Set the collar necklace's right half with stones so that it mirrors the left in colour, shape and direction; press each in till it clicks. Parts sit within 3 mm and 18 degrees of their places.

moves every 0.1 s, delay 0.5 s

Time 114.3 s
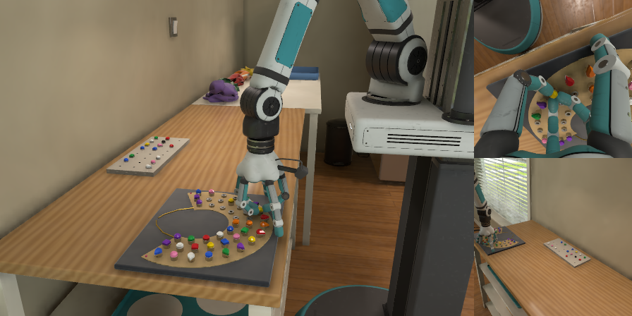C520 R515602447500600499400500494010t500487632i590470644m508511633r493511633l402468641e558450474

R501491501i503500498r501499499l494498495
R501489501
R501490501t500501500i502499499r501498499
R501493501m499499499r501498499
R501496500t500499502i513496490m499499500r500499500l488496490
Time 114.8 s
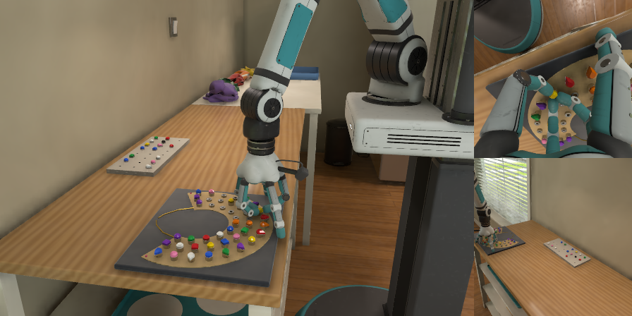C520 R515602447500600500400500494011t500487632i597468641m508511633r493511633l401468640e558450473

Rt500503501m497497500r502497500
Rt500504501r503496500
R500499501t500505500i503499497m497496500
Rt500505500m496496501r505495501
R500498502t500497500m500502499r500502499
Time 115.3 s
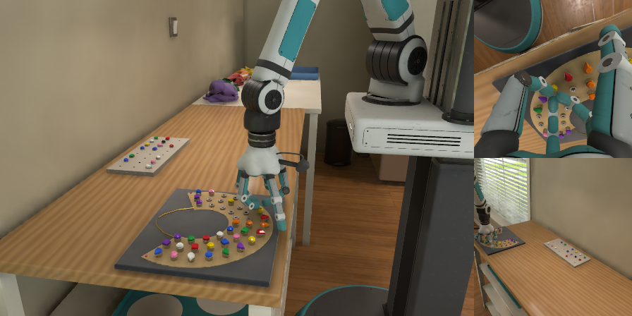C520 R515598447500600500400500494007t500488631i601467638m508509632r493509632l399467639e561448475

R497494505t500493500m502505499r498505498
R491491510500501500500t500490499m504509499r495509499
R482490520500502500500t500491500m504508500r496508500
R473491529500502500500m503505500r497505500
R463492537500502500500
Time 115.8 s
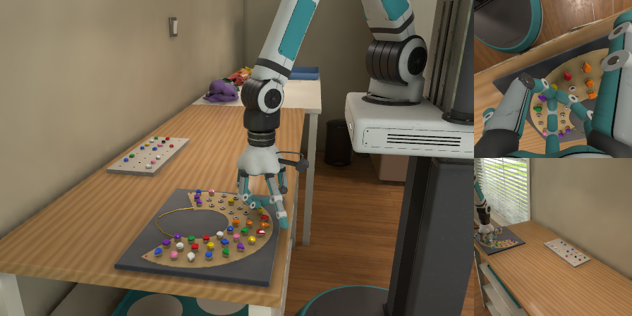C520 R515597447500600500400500494000t500493633i613464629m506506635r494506635l387463629e561448475

R457493543500503500500
R455494546500503500500
R455494547
R455495546501502501500
R455495546501503501500
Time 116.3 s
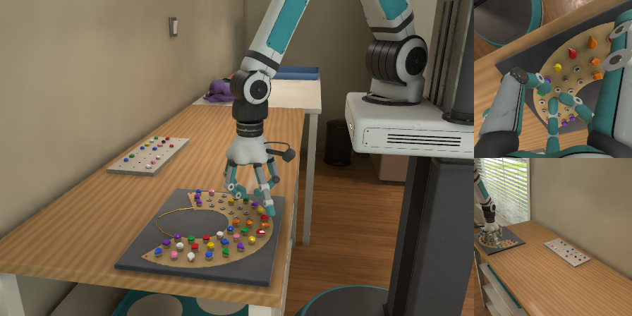C520 R505593457500600499400500497021t500481633i613464629m511515633r489515633l387463629e558447482

R455496546501503500500
R455497546501503500500
R455499546501503501500
R455499546500503501500
R456500546500502501500
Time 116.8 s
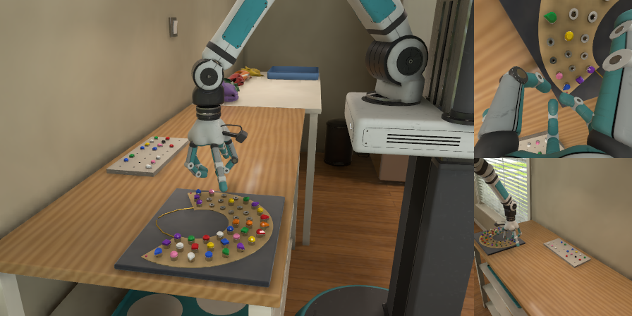C520 R483591479500600499400500501022t500481633i613464629m511515633r489515633l387463629e549451491

R455500546501502501500
R455501546501503501500
R456502545500503501500
R461503540500502501500
R466503535500502501500
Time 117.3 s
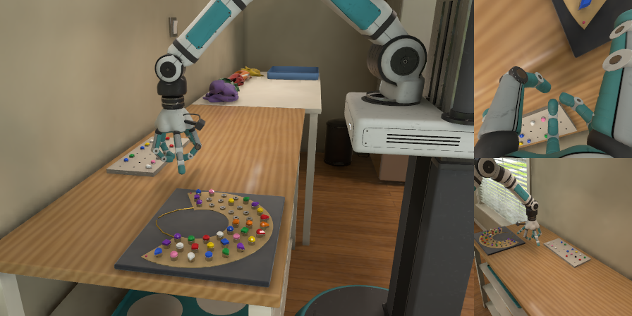C520 R458590504501600499400501506022t500481633i613464629m511515633r489515633l387463629e537463502

R470502531501502501500
R475502525
R480503520500501501500
R483503518500502501500
R487505516
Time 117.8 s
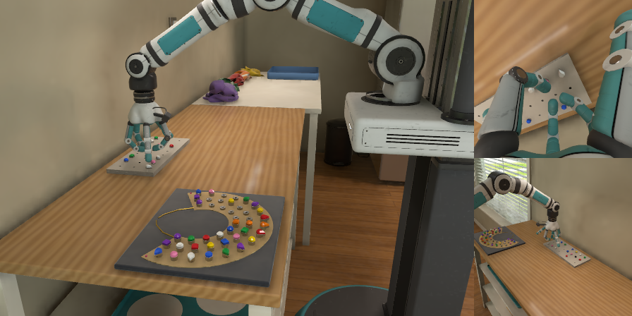C520 R434591528501600499401501511022t500481633i613464629m511515633r489515633l387463629e524483514

R491506511501501503500
R495505506
R498501503
R500501502500500501500
hold
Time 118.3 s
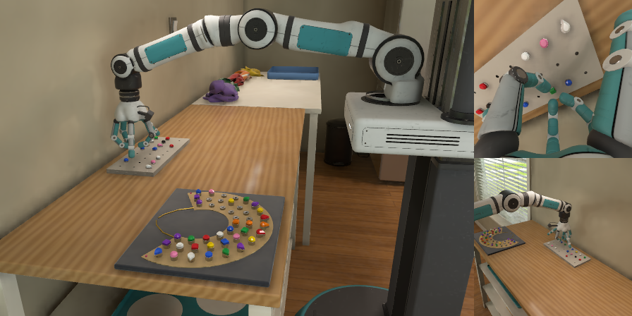C520 R420593542500600500401500514022t500481633i613464629m511515633r489515633l387463629e517511521

R502499500500500501500
hold
hold
hold
hold
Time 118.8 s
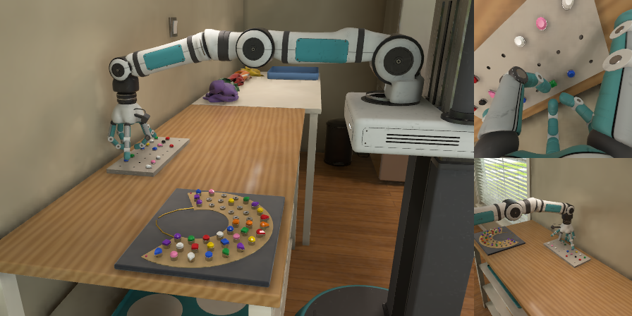C520 R417595545498600500401498515022t500481633i613464629m511515633r489515633l387463629e517516521

hold
hold
R503499500
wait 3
R502506500
R502514500
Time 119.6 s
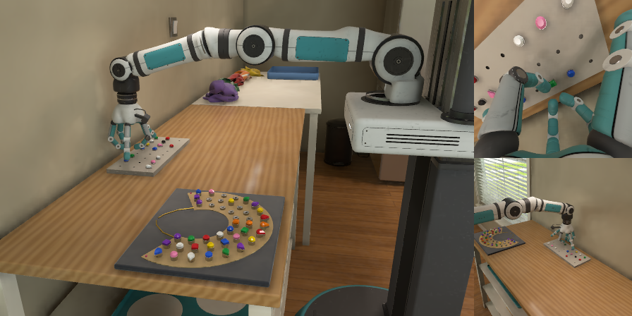C520 R417595545497600500401497515022t500481633i613464629m511515633r489515633l387463629e517514521

R502517500
R502514500
R502508500
hold
hold
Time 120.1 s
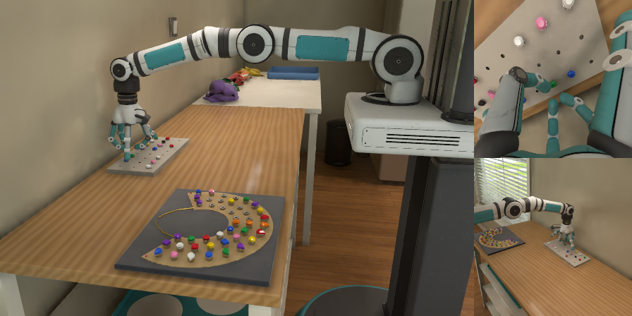C520 R417596545497600500401497515022t500481633i613464629m511515633r489515633l387463629e517514521

Rt500502500m499498500r501498500
Rt500505500m497496500r503496500
Rt500505500m497496500r503496500
Rt500505500m497496500r503496500
Rt500503497i498500501m498497497r502497497l501500501
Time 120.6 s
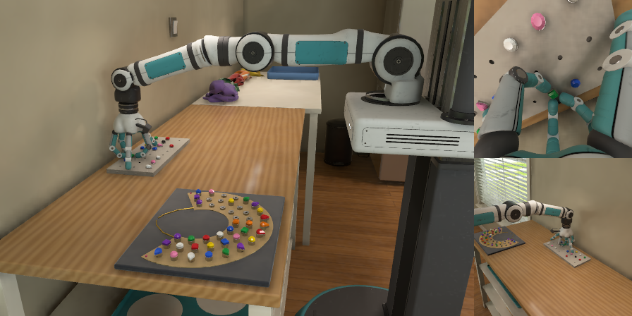C520 R417603545497600500401497515022t500481633i613464629m511515633r489515633l387463629e517518521

Rt500507493i494502505m495494493r505493493l504501503
Rt500510491i494502505m494492491r506492491l507502506
R502497501i494502505m494493493r506492493l506502505
R502495501t500511491i494502505m493491492r507491492l506502505
R502492500i494502505l506502505
R502489500i494502504l506502505
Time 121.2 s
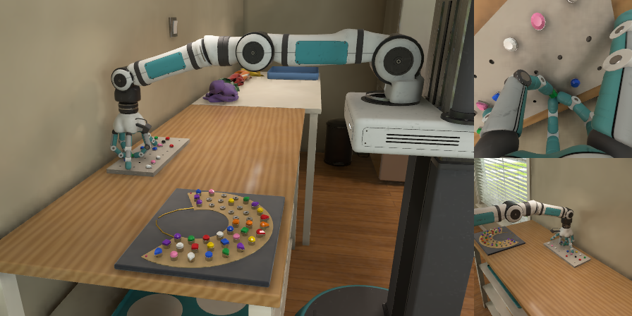C520 R417603545497600500401497515012t500486632i611464630m508511633r492511633l388463630e517518521

R502484500i494502504l506502504
R502483500i493502504l503501502
R502487500i493502504
R502495500i493502504l503501502
Ri494502503m492492492
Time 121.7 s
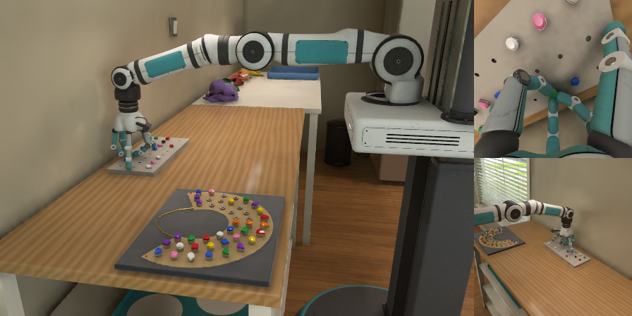C520 R417601545497600500401497515011t500487631i602467638m509510632r493511632l397466637e517516521

hold
R503498500
R506495496500496498500
R510492491500492497500
R514492485499489498500
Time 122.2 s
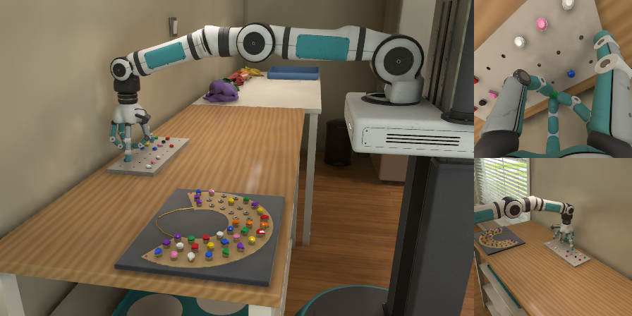C520 R417595545497600500401497515011t500487631i593470643m509510632r493511632l402468641e517513521

R518493481499487499500
R521494479500486500500
R526495472500484500500
R532495464500482500500
R538494459500481500500r505490491
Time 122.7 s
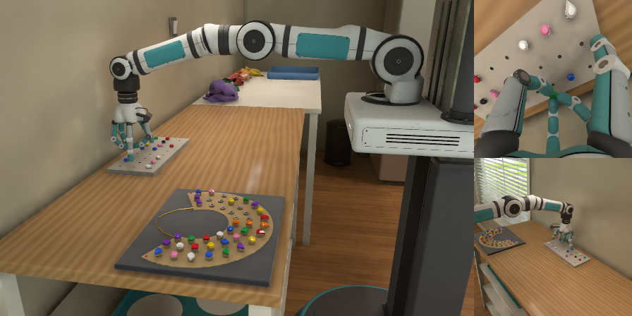C520 R420594542500600500400499507011t500487631i590471645m509511632r493511632l404469642e518505520

R542494455500479500500
R544496452500478499500
R544497452500478499500
R544497452499478499500
R545497452499477499500
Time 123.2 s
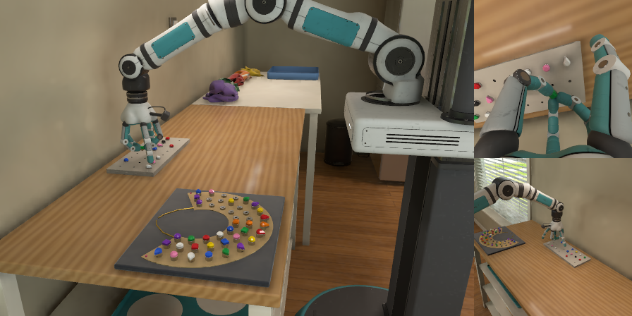C520 R433591526499600500403499477011t500487631i590471645m509510632r492511632l404469642e525480511

R545498452500477499500
R544499452500478499500
R544500452499478499500
R544501452499477499500
R543501452499478500500
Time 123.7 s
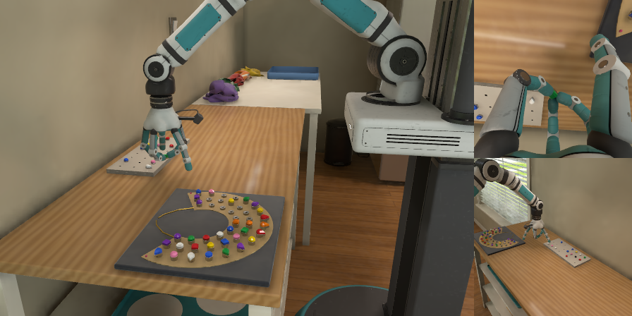C520 R456590500499600500420500440011t500487631i590471645m509510632r492511632l404469642e538462499

R543502452499478500500
R544502452500477499500
R544503452500477499500
R541504455499478500500
R536505462499478500500m491493492
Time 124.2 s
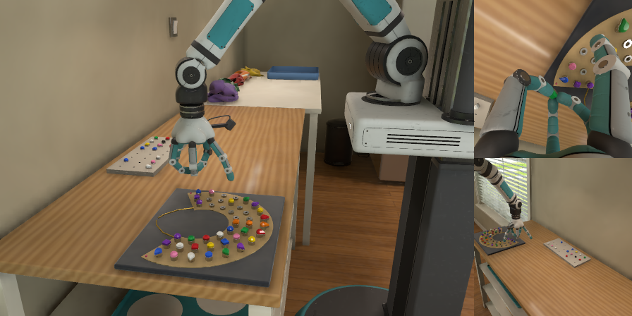C520 R480590473500600500453500412011t500487631i590471645m509510632r492511632l404469643e549452487

R527505471499480500500
R517505482499486499500
R509505491499492499500
R505503496
R503501499500499500500
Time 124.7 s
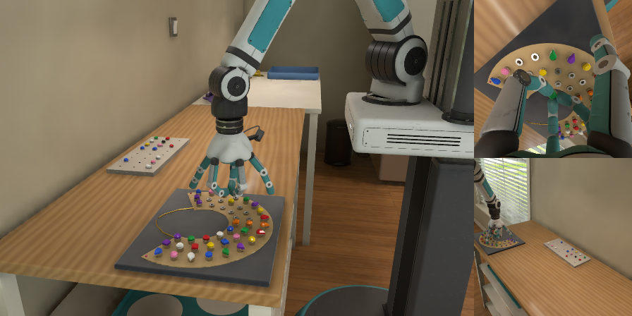C520 R500592450500600500489500401011t500487631i590471645m509510632r492511632l404469643e557449478

R501499500500499500500
R501499500
hold
hold
hold
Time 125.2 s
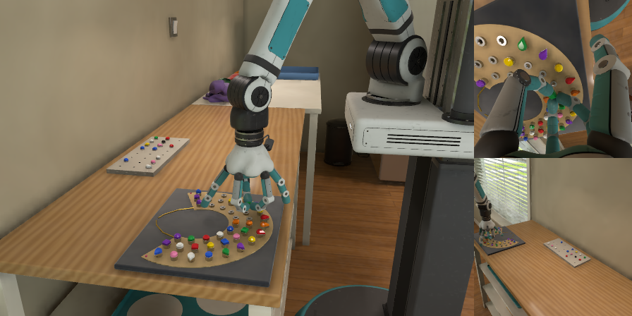C520 R509595440500600500512500401011t500487631i590471645m508511632r491511632l404469643e559450473

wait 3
Rm493493493r508491491
R500499501
hold
hold
R501499501
hold
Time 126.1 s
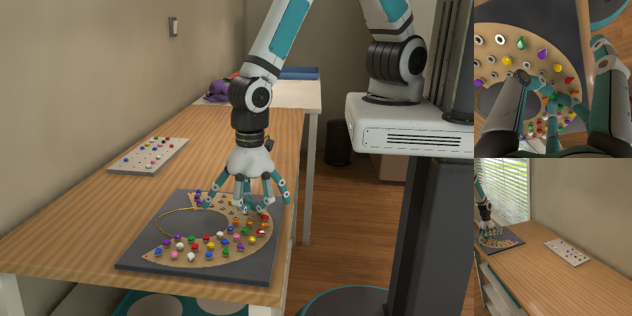C520 R509595440501600500513500401011t500487631i590471645m508511632r491511632l404469643e559450472

R501500501t500510492m493494494r507492492
R501505501t500507495i499500501m494496496r505494495
R501511501t500505496m495498497r504495496
R501512501t500503497m496499498r503497497
R500509501t500502498m497500499
R501506501m499500500r502498498
R501505500t500501499i501500499l499500499
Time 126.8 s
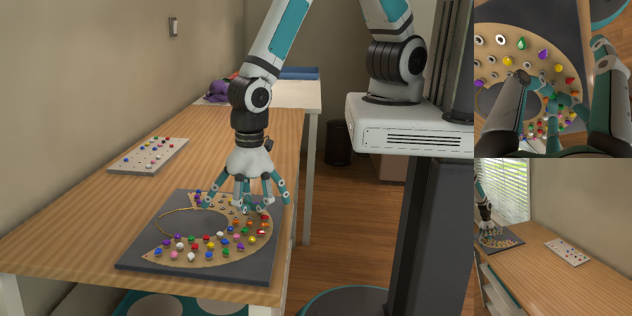C520 R509596440501600500513500401011t500487631i590471645m508511632r492511632l404469643e559450472

R501505500i503499498r502499498l498500499
R501505501i505499497
R501505501t500501500i506498497r501499499l498500499
Ri505498497m500501501l496499497
R501502501i505498497l495499496
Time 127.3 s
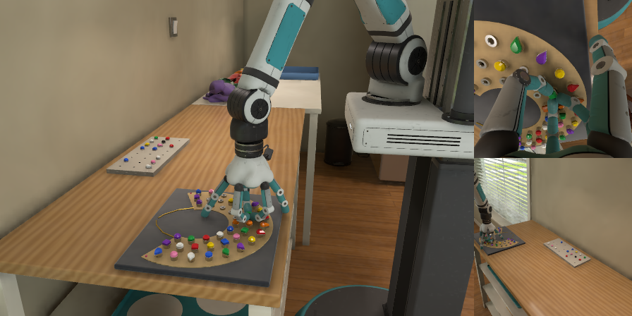C520 R509601440501600500513500401012t500486631i589471646m507512632r491511632l404468642e555453470

R501499501i504499498m501501501l496499497
R501495501t500501499i503499498l499500499
R501492501i502499499
R501490501i502499499m500499500
R501490501r500499500
